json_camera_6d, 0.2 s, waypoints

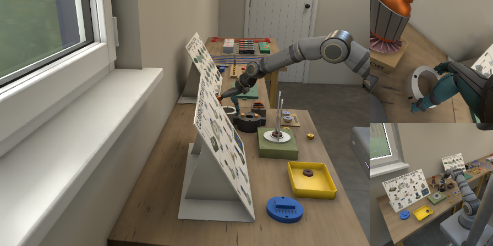R 182 -50 1460, 1 92 40, -86 -19 47, 81, tips 16 -9 104, 18 93 101, 2 91 105. Base. Camera 575, -1 -91 -40
{"arm": {"position": [0.182, -0.050, 1.460], "rotation": [-0.506, 0.352, -0.787, -0.862, -0.195, 0.468], "gripper": 0.081, "thumb": [0.016, -0.009, 0.104], "index": [0.018, 0.093, 0.101], "middle": [0.002, 0.091, 0.105]}, "base": [0.000, 0.000, 0.000]}

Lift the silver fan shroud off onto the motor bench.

{"arm": {"position": [0.181, -0.063, 1.454], "rotation": [-0.506, 0.351, -0.788, -0.862, -0.197, 0.466], "gripper": 0.081, "thumb": [0.015, -0.014, 0.102], "index": [0.018, 0.099, 0.097], "middle": [0.002, 0.096, 0.102]}, "base": [0.000, 0.000, -0.001]}
